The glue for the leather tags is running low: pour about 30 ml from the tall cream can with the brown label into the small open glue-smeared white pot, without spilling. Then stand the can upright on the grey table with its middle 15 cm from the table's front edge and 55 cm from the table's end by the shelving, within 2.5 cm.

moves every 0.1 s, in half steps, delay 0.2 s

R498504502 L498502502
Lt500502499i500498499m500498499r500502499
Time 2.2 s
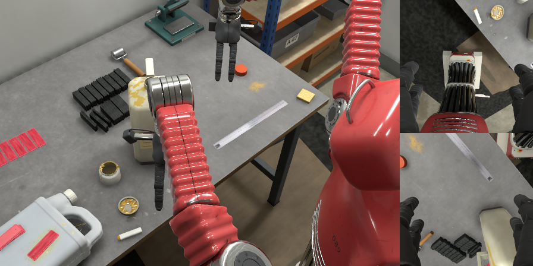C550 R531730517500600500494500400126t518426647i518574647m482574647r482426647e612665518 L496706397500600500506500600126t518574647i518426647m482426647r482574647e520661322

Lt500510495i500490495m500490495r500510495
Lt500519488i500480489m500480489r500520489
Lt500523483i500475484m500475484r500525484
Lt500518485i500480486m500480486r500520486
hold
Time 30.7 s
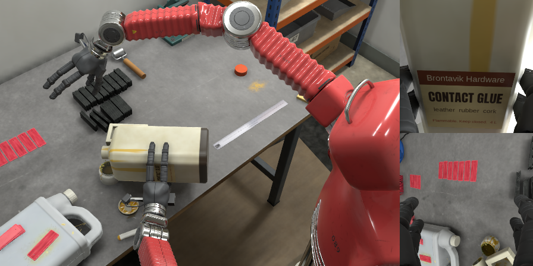C550 R423741495444582488560551562126t518426647i518574647m482574647r482426647e537686499 L487768450506500600495400500121t518568647i518431647m482432647r482568647e507720331

hold
hold
hold
hold
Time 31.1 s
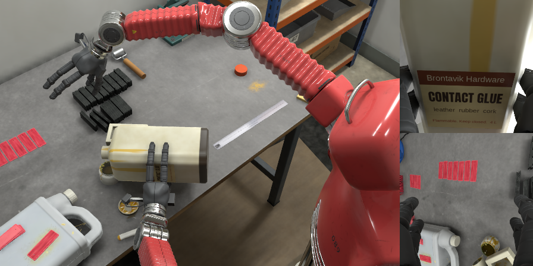C550 R423741495444582488560551562126t518426647i518574647m482574647r482426647e537686499 L487768450506500600495400500121t518568647i518431647m482432647r482568647e507720331

hold
hold
hold
hold
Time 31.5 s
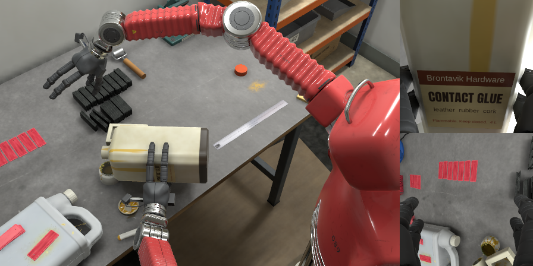C550 R423741495444582488560551562126t518426647i518574647m482574647r482426647e537686499 L487768450506500600495400500121t518568647i518431647m482432647r482568647e507720331

hold
hold
hold
hold
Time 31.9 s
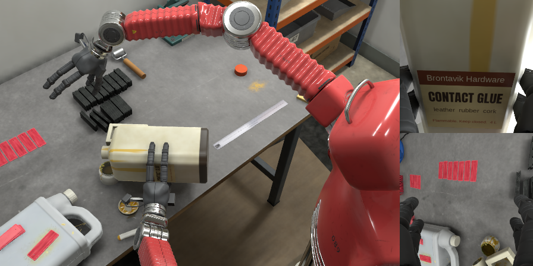C550 R423741495444582488560551562126t518426647i518574647m482574647r482426647e537686499 L487768450506500600495400500121t518568647i518431647m482432647r482568647e507720331

hold
hold
hold
hold
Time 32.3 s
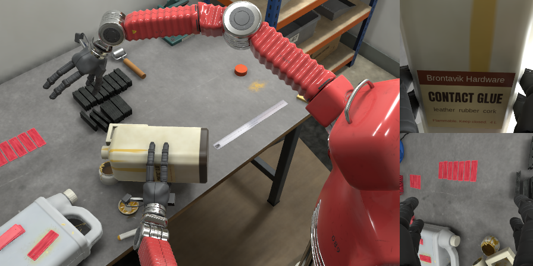C550 R423741495444582488560551562126t518426647i518574647m482574647r482426647e537686499 L487768450506500600495400500121t518568647i518431647m482432647r482568647e507720331

hold
hold
hold
hold
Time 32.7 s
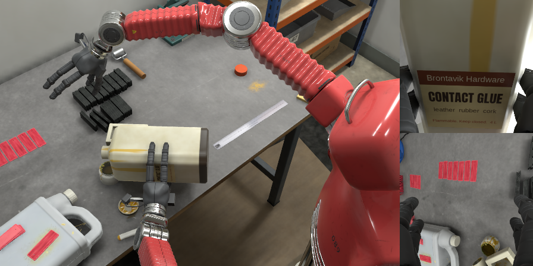C550 R423741495444582488560551562126t518426647i518574647m482574647r482426647e537686499 L487768450506500600495400500121t518568647i518431647m482432647r482568647e507720331

hold
hold
hold
hold
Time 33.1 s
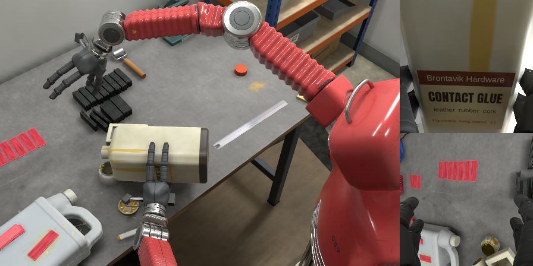C550 R423741495444582488560551562126t518426647i518574647m482574647r482426647e537686499 L487768450506500600495400500121t518568647i518431647m482432647r482568647e507720331

hold
hold
hold
hold
